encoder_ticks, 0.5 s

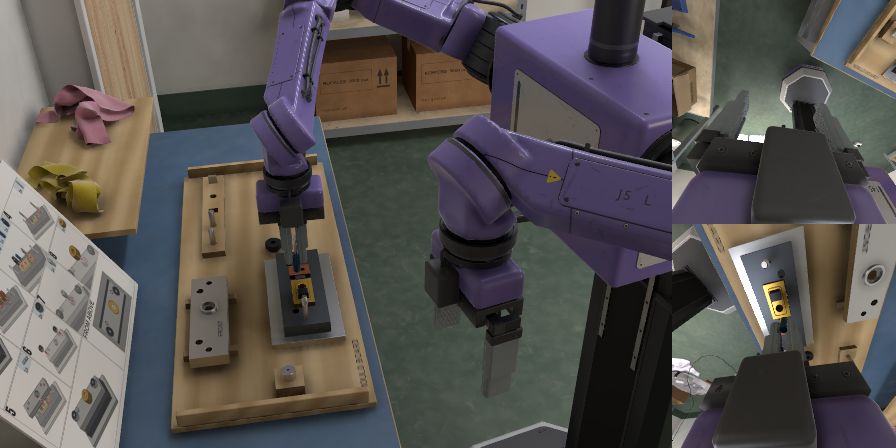R joints 120 39 54 112 -50 -81 10, 459 -149 108, 0 -1 -100, 97 -26 0, 11. L joints 154 66 46 120 -24 -116 84, 401 286 269, 0 0 -100, 0 -100 0, 94. Torso joints 730. Base. Camera 707 806 837, -26 -78 -57, -94 35 -5
3417,2496,2667,3317,1484,1122,2162,11,3801,2803,2574,3412,1773,732,3000,94,730,0,0,2048

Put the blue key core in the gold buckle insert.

3388,2473,2665,3314,1451,1156,2143,0,3801,2805,2574,3412,1773,731,2999,94,730,0,0,2048
